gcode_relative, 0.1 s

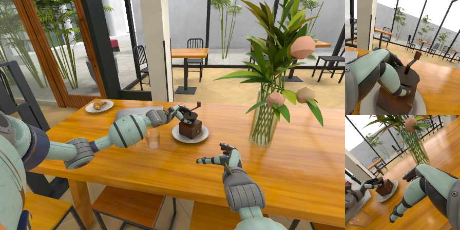R 570 178 147, -9 91 -40, 100 10 0, 96, tips 15 -12 123, 21 104 125, 4 106 125, -13 107 121. L 686 478 104, 76 -29 -58, -49 -85 -21, 58, tips 14 -14 124, 21 -92 125, 4 -81 125, -12 -81 121. Camera 247 -145 561, 42 76 -50, 86 -50 -5

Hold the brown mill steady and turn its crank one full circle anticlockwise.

T2 G91 G1 X9.4 Y9.6 Z-0.1 A0.0 B0.0 C0.9 S43.0
